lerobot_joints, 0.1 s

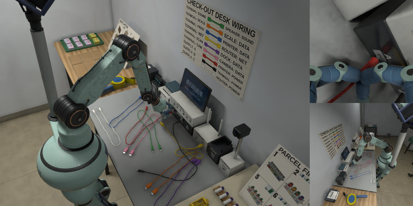R joints -16 50 112 35 -22 42, 562 116 29, 56 -4 -83, 36 -89 29, 1, tips 0 -9 133, 6 4 130, -7 6 134. Torso joints 322. Base. Camera -78 -919 1112, 36 68 -63, 88 -47 0
{"j1.pos": -16.2, "j2.pos": 49.6, "j3.pos": 112.2, "j4.pos": 35.1, "j5.pos": -21.5, "j6.pos": 42.5, "grip.pos": 1, "thumb_x.pos": 0.0, "thumb_y.pos": -8.9, "thumb_z.pos": 133.1, "index_x.pos": 6.1, "index_y.pos": 3.5, "index_z.pos": 129.7, "middle_x.pos": -7.3, "middle_y.pos": 6.5, "middle_z.pos": 133.7, "t1.pos": 321.8, "forward.pos": 0.0, "left.pos": 0.0, "turn_left.pos": 0.0}

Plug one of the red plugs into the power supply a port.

{"j1.pos": -16.0, "j2.pos": 50.1, "j3.pos": 111.4, "j4.pos": 34.3, "j5.pos": -21.7, "j6.pos": 43.1, "grip.pos": 0, "thumb_x.pos": 0.0, "thumb_y.pos": -3.0, "thumb_z.pos": 128.9, "index_x.pos": 4.1, "index_y.pos": 2.4, "index_z.pos": 128.3, "middle_x.pos": -0.4, "middle_y.pos": 0.5, "middle_z.pos": 127.4, "t1.pos": 321.9, "forward.pos": 0.1, "left.pos": 0.0, "turn_left.pos": 0.0}
